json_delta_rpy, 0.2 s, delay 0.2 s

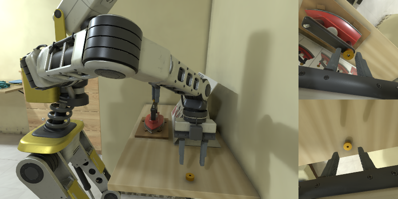R 461 -233 63, -1 -11 -99, 100 -8 0, 48. L 358 217 133, 0 0 -100, -33 94 0, 36. Base. Camera 340 -710 363, -2 97 -24, 100 2 2

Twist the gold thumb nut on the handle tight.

{"left": {"position": {"x": 0.7, "y": 0.1, "z": 0.1}, "rotation": {"roll": 0.0, "pitch": 0.0, "yaw": 25.1}}}
